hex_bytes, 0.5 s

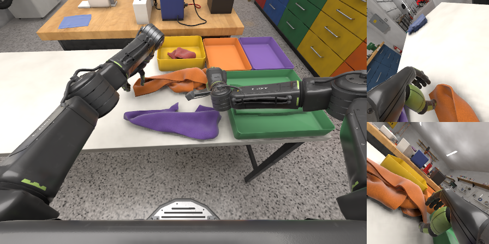R 117 467 533, 7 83 55, -3 -55 84, 46, tips 15 16 124, 21 77 126, 4 78 126, -12 78 122, -27 80 109. L -210 461 521, -1 100 0, 97 1 24, 42, tips 15 -18 124, 21 -75 126, 4 -76 125, -13 -76 121, -27 -78 109. Base. Head 0 55. Camera 510, 0 82 57, 100 0 0

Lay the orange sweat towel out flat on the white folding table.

7FC8278848008008008548008008008008008008008008008008008008008008007E67DF8927D87F17D090C800800800800800800800800800800800800800800800800800800800800
